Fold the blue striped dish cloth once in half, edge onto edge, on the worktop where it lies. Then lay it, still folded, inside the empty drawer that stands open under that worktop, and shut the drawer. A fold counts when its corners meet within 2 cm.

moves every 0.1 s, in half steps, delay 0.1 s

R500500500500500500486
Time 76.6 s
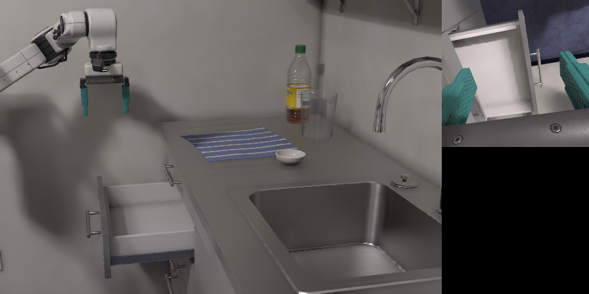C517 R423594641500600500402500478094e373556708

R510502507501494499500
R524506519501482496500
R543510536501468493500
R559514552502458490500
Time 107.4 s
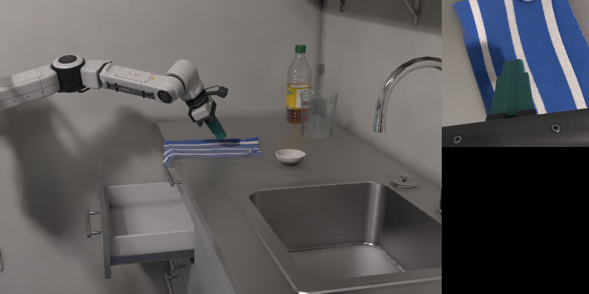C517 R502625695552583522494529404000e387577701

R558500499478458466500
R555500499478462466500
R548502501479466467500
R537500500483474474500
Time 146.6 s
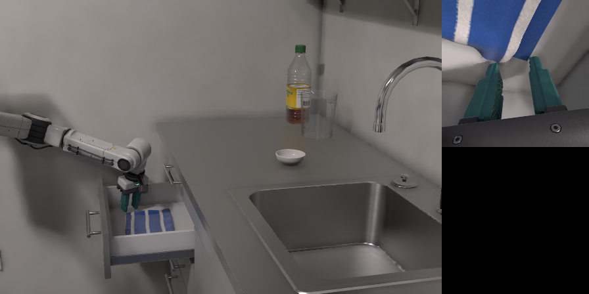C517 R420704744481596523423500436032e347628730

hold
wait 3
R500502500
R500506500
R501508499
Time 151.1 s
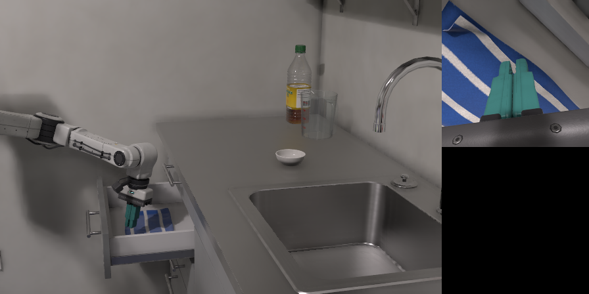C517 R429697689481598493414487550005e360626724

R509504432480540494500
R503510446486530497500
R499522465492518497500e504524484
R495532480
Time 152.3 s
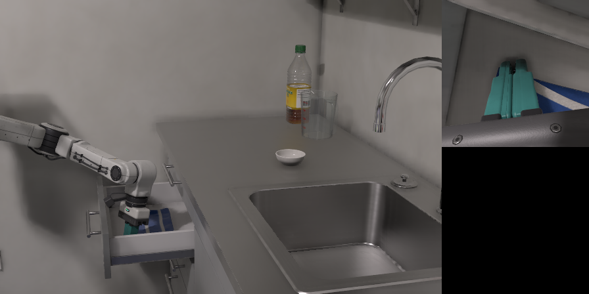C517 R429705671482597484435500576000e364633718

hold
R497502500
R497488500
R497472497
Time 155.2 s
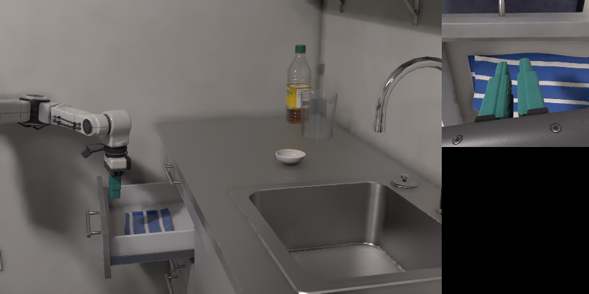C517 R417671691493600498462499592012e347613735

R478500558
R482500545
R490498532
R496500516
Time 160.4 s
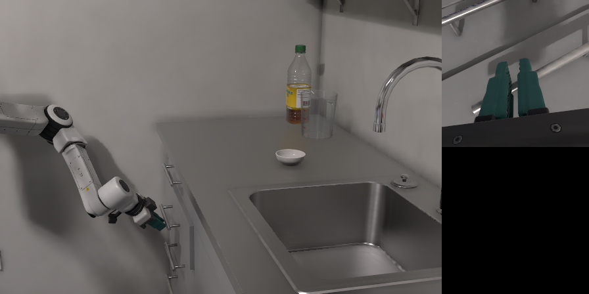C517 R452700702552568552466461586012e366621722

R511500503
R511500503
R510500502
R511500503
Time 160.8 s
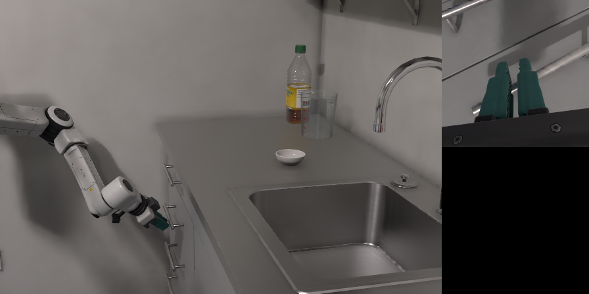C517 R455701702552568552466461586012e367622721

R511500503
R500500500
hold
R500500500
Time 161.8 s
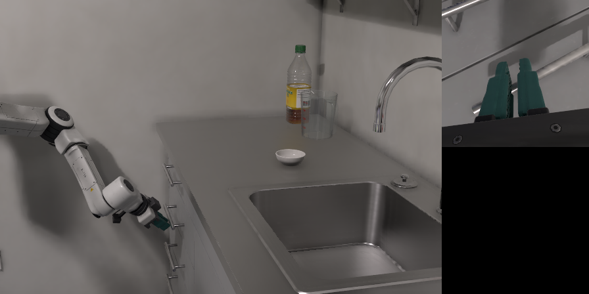C517 R455700702552568552466461586012e367622721

R442484489500500500540
R439484487500500500540e479482521
R442486487500500500540e488470517
R453488490500500500540e497466511
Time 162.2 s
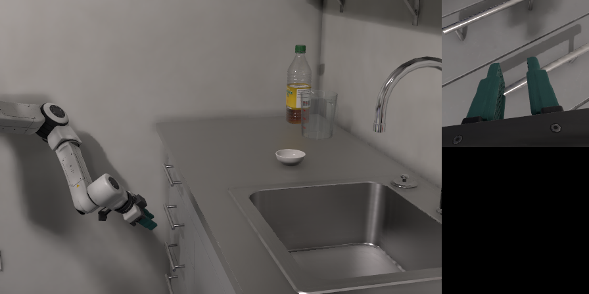C517 R443697700552568551466461586032e362619725

R468492495501500501540e499476507
R484496498501500501540e500488503
R496500499500500500537e503494500
hold
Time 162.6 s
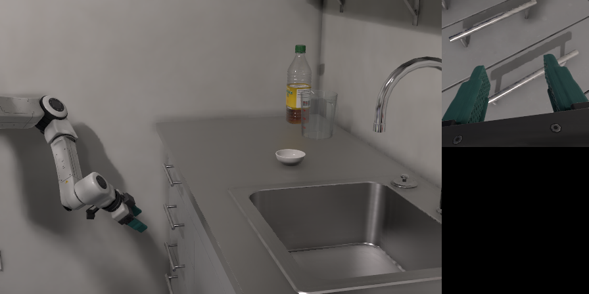C517 R436696698552568552466461586066e361614727

hold
R500498500
hold
hold
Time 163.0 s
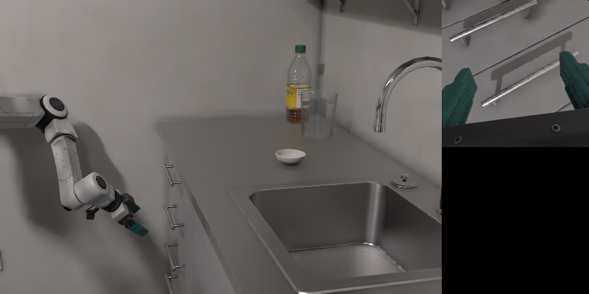C517 R436696698552568552466461586094e361614727

hold
hold
hold
hold
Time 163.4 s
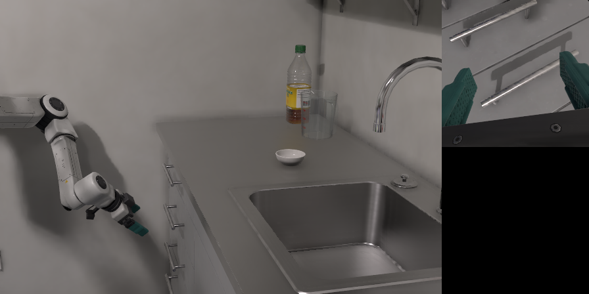C517 R436696698552568552466461586094e361614727

hold
hold
hold
hold
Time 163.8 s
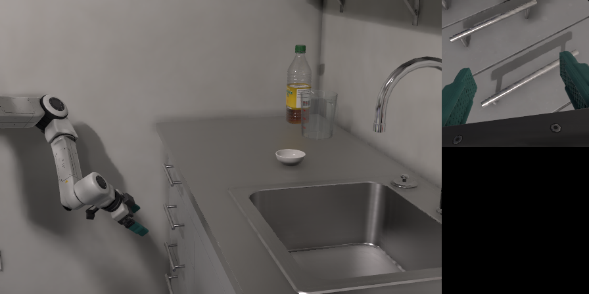C517 R436696698552568552466461586094e361614727

done
